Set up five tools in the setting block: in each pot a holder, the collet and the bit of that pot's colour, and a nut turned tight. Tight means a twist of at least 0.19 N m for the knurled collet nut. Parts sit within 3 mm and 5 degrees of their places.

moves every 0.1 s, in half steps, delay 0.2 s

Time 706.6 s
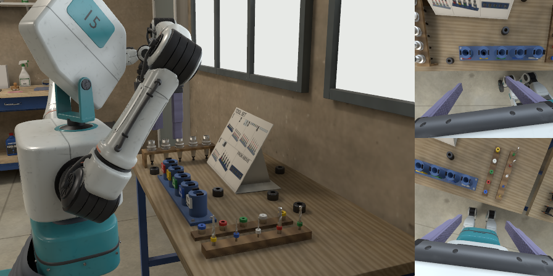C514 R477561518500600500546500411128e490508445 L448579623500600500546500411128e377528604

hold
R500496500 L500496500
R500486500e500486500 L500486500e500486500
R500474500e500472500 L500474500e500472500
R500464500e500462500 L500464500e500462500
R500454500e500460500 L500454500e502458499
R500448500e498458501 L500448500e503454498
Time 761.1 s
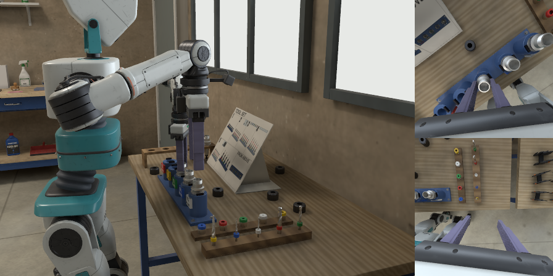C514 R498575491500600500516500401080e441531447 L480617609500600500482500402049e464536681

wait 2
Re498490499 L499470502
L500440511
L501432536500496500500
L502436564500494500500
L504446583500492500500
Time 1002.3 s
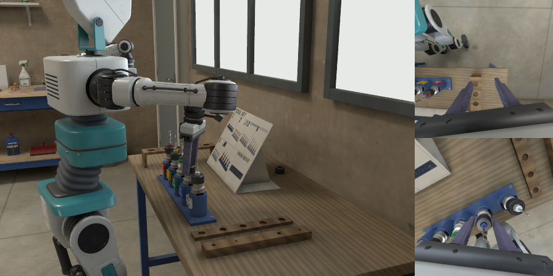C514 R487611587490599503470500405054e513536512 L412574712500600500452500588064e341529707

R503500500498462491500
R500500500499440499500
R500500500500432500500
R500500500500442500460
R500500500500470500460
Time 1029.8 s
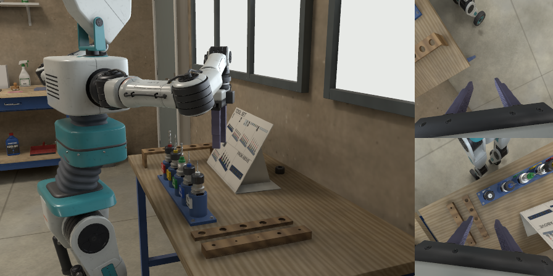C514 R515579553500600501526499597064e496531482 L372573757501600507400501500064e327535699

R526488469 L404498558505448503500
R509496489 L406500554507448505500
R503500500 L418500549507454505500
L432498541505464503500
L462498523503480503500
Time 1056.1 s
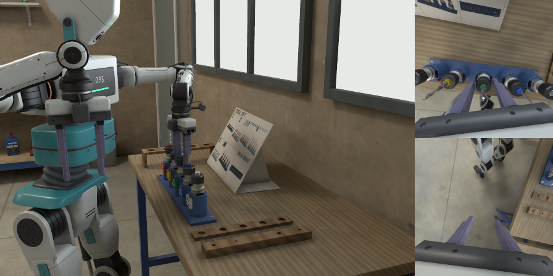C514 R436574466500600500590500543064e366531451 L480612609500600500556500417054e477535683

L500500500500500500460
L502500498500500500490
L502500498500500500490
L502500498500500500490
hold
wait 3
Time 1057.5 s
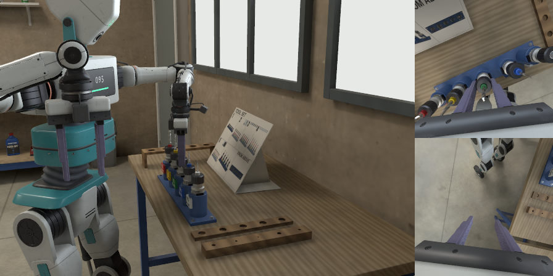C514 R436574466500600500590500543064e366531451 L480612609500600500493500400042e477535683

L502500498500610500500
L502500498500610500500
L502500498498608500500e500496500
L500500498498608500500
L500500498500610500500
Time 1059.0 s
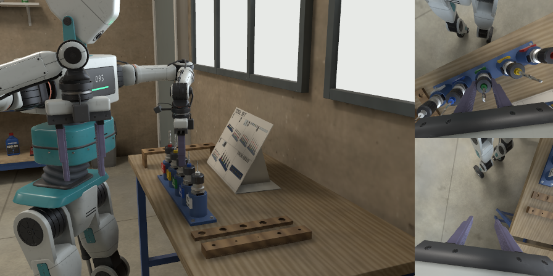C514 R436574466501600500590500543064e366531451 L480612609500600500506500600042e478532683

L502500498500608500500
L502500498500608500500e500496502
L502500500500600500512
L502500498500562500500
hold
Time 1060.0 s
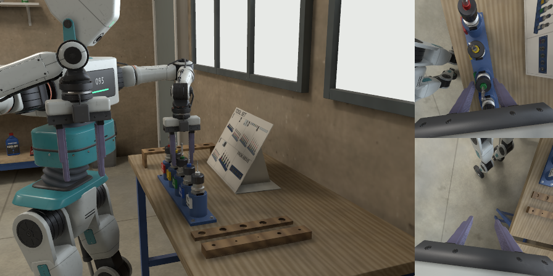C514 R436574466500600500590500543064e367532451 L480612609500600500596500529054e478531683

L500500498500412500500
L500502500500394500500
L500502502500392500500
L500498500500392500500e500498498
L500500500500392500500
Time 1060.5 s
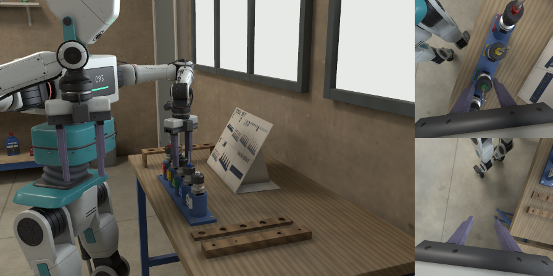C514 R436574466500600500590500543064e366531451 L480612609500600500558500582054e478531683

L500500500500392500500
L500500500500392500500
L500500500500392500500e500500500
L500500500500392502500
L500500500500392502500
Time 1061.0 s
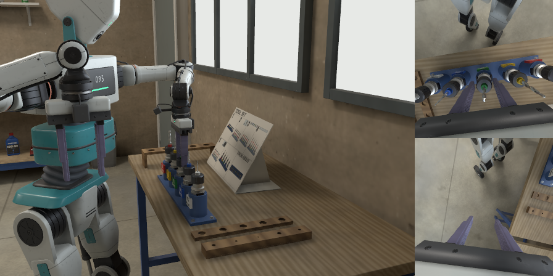C514 R436574466500600500590500543064e366531451 L480612609500600500459501591054e477533683

L500500500502392500500
L500500500502392500500e502498498
L500500500500392500500
L500500500500390500500
L500500500500390500500
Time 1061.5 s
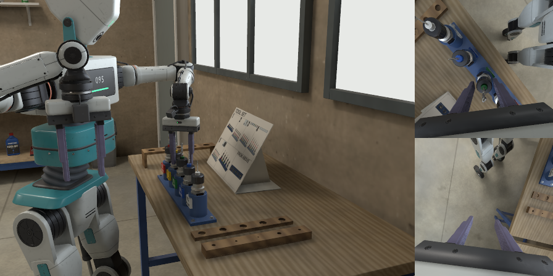C514 R436574466500600500590500543064e366531451 L480612609500600500401500511054e478533683

L500500500500392500500e500500500
L500500500500392500500
L500500500500392500500
L500500500500392500500e500504502
L500500500500392500500
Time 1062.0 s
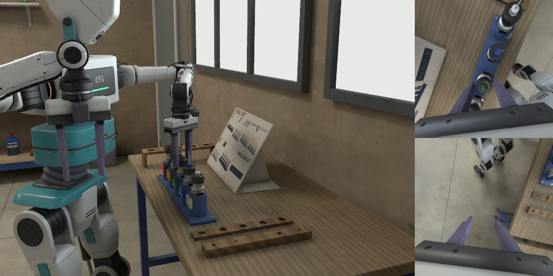C514 R436574466501600500590500543064e366531451 L480612609500600500441500419054e478534683

L498500500498392500500
L498500500498392500500e498502502
L500500500500400500500
L500500500500438500500
L500500500
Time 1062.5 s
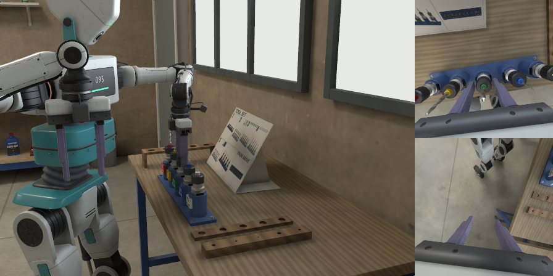C514 R436574466500600500590500543064e366531451 L480612609500600500539500408054e477535683

hold
L500500500500500500460
L500500500500500500460
L500500500500500500460
hold
L500500500500500500460
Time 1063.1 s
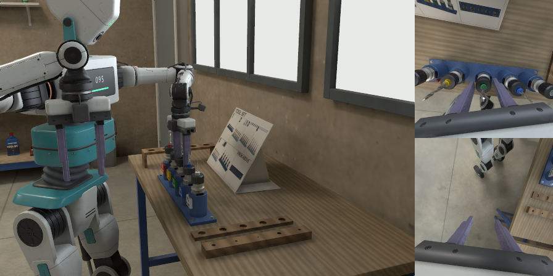C514 R436574466500600500590500543064e366531451 L480612609500600500555500417054e477536683

L502500500500500500490
L502500500500500500490
L502500500500500500490
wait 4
L502500498500546500500
L502500498500592500500e502492498
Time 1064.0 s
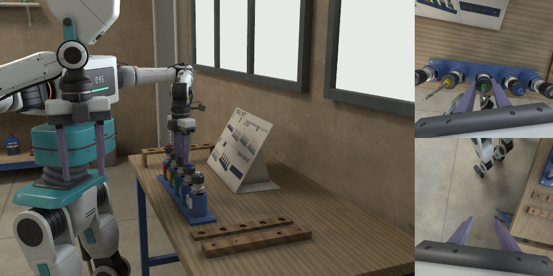C514 R436574466500600500590500543064e366531451 L480612609500600500555500417042e477536684

L502500498500608500500
L502500498500610500500
L500500498500610500500
L500502498500610500500e502494500
L500500498500610500500
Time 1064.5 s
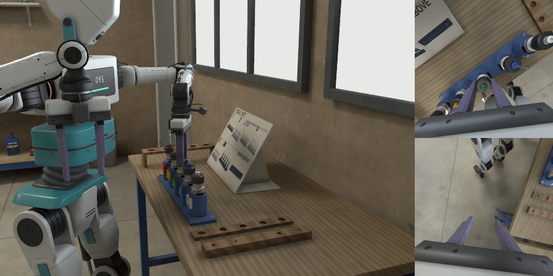C514 R436574466500600500590500543064e366531451 L480612609500600500473500404041e477535683

L500500498500608500500
L500500498500608500500e502496500
L500500500498608500500
L500500500498608500500
Re500500502 L500502500500608500500e500494498
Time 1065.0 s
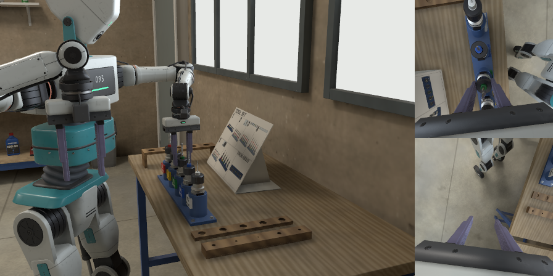C514 R436574466501600500590500543064e366531451 L480612609500600500403500476041e478534683

L500502498500610500500
L502500500500610500500
L502500500500608500500
L502502500500608500500e500492500
L502502500500608500500
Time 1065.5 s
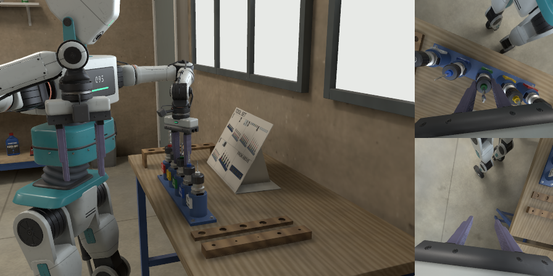C514 R436574466500600500590500543064e366531451 L480612609500600500430500572041e478533683

L502502498500608500500
L502502498500608500500
L502502498500608500500e500496502
L502502498500608500500
L502502498500610500500
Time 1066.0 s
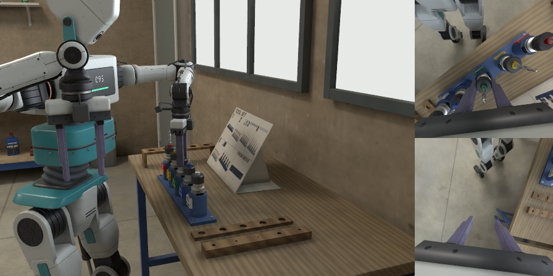C514 R436574466500600500590500543064e366531451 L480612609500600500526500596041e478532683

L502502498498610500500e500492498
L502502498498600500513
L502502498500562500500
hold
hold
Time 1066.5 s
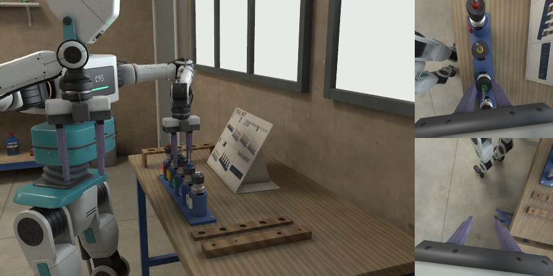C514 R436574466501600500590500543064e366530451 L480612609500600500595500533041e478530683

hold
L498500500500500500500
L498500500500494500500
L500500500500456500500
L500500500500416500500
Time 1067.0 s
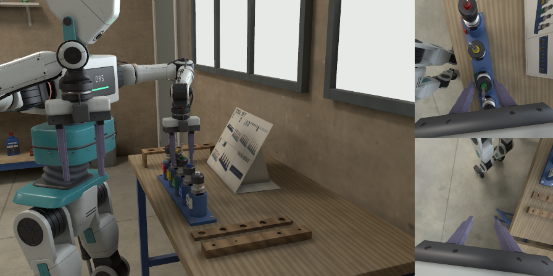C514 R436574466500600500590500543064e366530451 L480612609500600500596500529054e478531682

L500500502500400500500
L500500500500398500500e500500500
Re502508498 L500500500500398500500
L500500500500398500500e500498498
L500500500500398500500
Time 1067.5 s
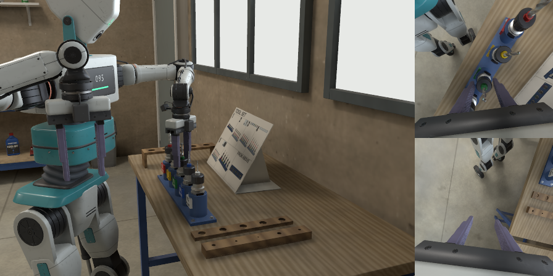C514 R436574466501600500590500543064e366530451 L480612609500600500544500590054e478532683

L500498500500400500500
L500500502500398500500
L500500500500398500500
L500500500500398500500e500500498
L500500500500398500500
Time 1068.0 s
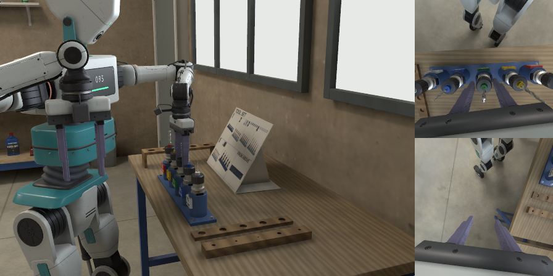C514 R436574466500600500590500543064e366531451 L480612609500600500450500586054e477533683

L500500498500398500500
L500500500500398500500
L500502500500398502500e500500498
L500500500500398502500
L500500500500398500500
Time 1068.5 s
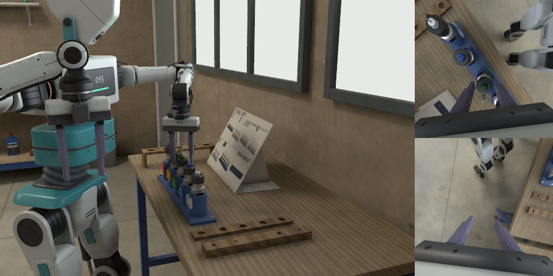C514 R436574466500600500590500543064e366531451 L480612609500600500400500506054e477534683

L500500500500398500500
L500500500500398500500e502500500
L500500500500398500500
L500500500500400500500
L500500500500406502500
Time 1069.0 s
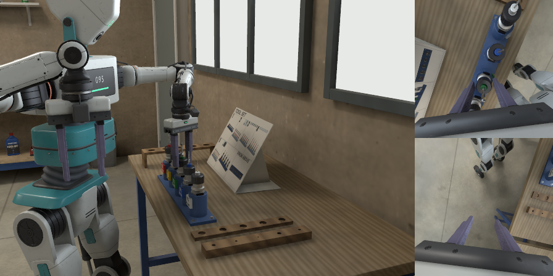C514 R436574466500600500590500543064e366531451 L480612609500600500440500420054e477534683

L500500500500442502500
L500500500500480500500e500496502
hold
L500500500500500500460
L500500500500502500460
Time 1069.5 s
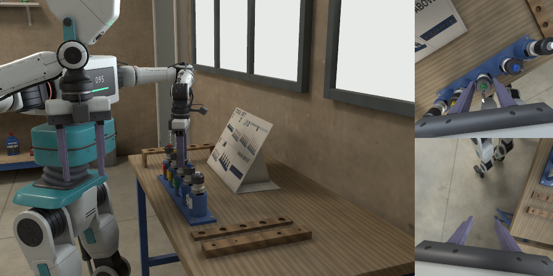C514 R436574466500600500590500543064e366531451 L480612609500600500491500400054e477535683

L500500500500502500460
L500500498500500500460
L500500498500508500490
L500500498500546500490
L500500500500586500490
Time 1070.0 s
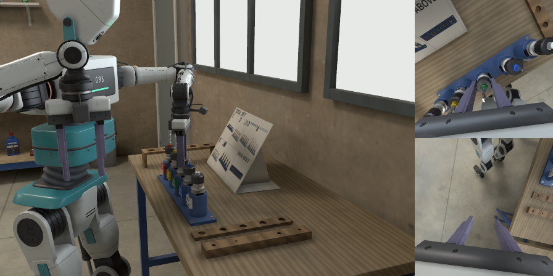C514 R436574466500600500590500543064e366531451 L480612609500600500490500401042e477535683

L500500500500604500500e502494500
L500500500500606500500
L500500500500606500500
L500500500500606500500e500492496
L500500500500606500500
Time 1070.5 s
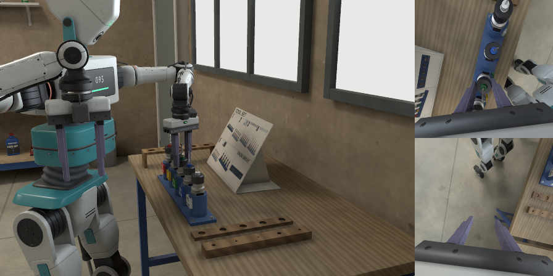C514 R436574466500600500590500543064e366531451 L480612609500600500419500442042e477534683

L500500500500606500500
L500500500500606500500
L502500500500606500500
L502500500500606500500e500490500
L502500500500606500500
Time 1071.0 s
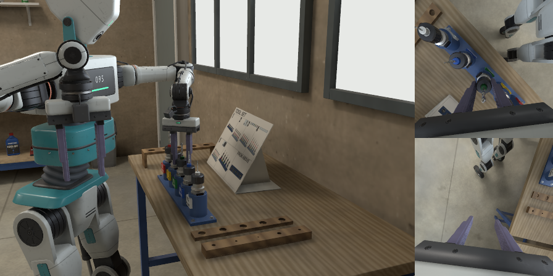C514 R436574466500600500590500543064e366531451 L480612609500600500408500539042e478533683

L502500500500608500500
L502500500500608500500
L502500500500606498500
L502500500500602498500e500490500
L502500498500582500500
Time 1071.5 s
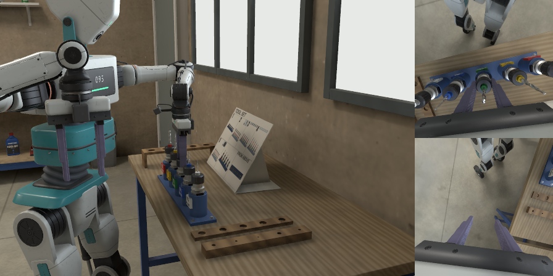C514 R436574466500600500590500543064e366531451 L479612609500600500486500599042e478533683

L502500498500560500500
L502500498500544500500
L500500500498534500490
L500500500498520500490
L500500498500508500490
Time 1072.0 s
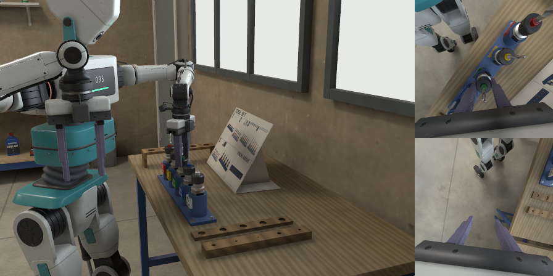C514 R436574466500600500590500543064e366531451 L480612609500600500546500589041e478531682

hold
hold
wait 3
L500500500500522500500
L500500500500540500500
L500500500500530500500
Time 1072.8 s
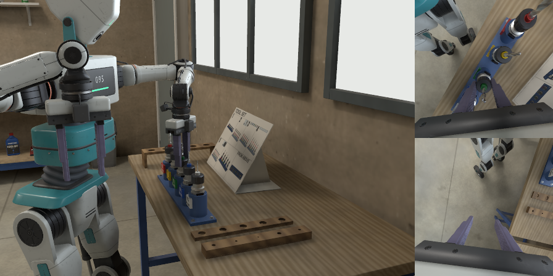C514 R436574466500600500590500543064e366531451 L480612609500600500551500586041e478532683

hold
hold
L500500498500506500523
hold
hold
hold
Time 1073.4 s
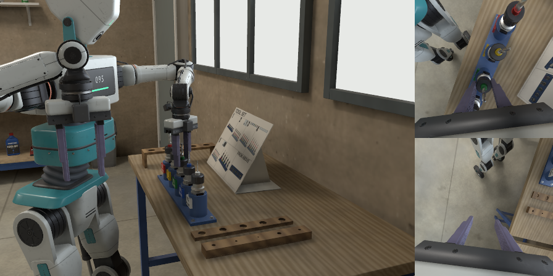C514 R436574466500600500590500543064e366531451 L480612609500600500565500576041e478532683

hold
hold
L500496502
L500472502
L502446504
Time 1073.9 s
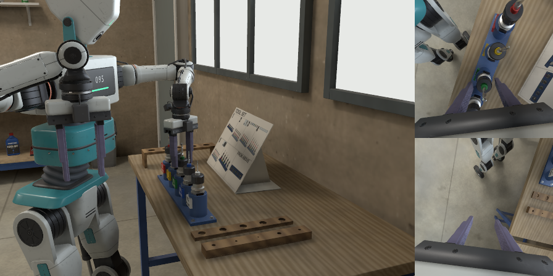C514 R436574466500600500590500543064e366531451 L480612609500600500567500574064e478532683

L502424508500494500500e488460514
L504410516500488500500
L507408528500486500500
L511414540500486502500
L515426556502488502500
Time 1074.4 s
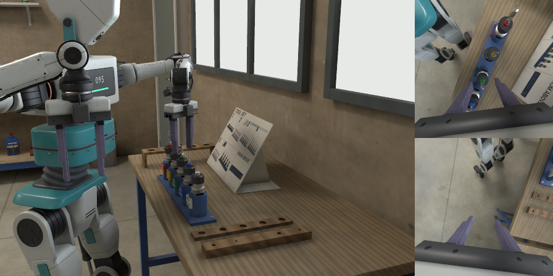C514 R436574466500600500590500543064e366531451 L480596611501600500564500577064e475524686

L520438570502488502500
L524452581500486500500
L524466587500486500500
L524478591502486500500
L526486593502486500500
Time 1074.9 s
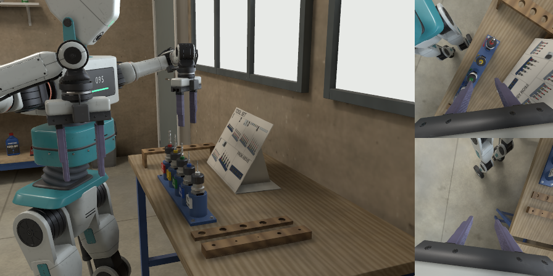C514 R436574466500600500590500543064e366531451 L485577627500600499553501585064e464522699

L526494593502488500500
L526502593502488500500
L524506583502488500500
L520506568502490500500
L511502538502494500500
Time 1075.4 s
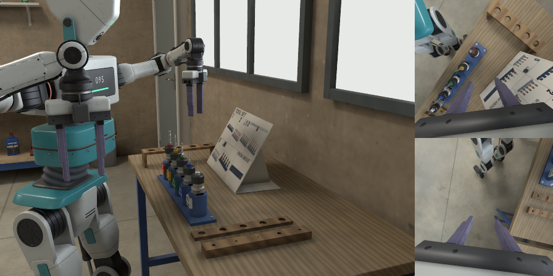C514 R436574466500600500590500543064e366531451 L492573653500600499542501591064e449528711

hold
hold
hold
hold
hold
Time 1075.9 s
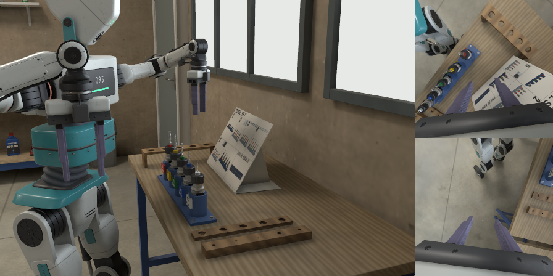C514 R436574466500600500590500543064e366531451 L495574662500600500538500593064e444530713

hold
hold
hold
hold
hold
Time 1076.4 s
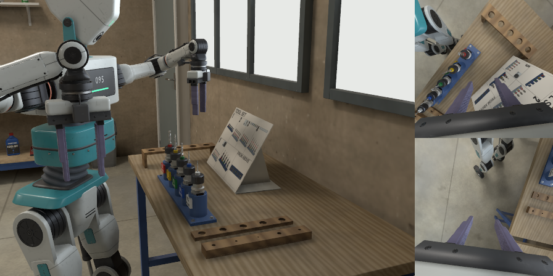C514 R436574466500600500590500543064e366531451 L495574662500600500538500593064e445530713

hold
hold
hold
hold
hold
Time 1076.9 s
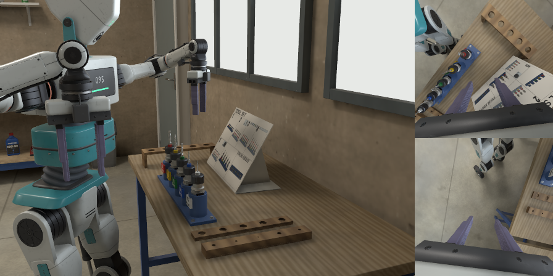C514 R436574466500600500590500543064e366531451 L495574662500600500538500593064e445530713

done
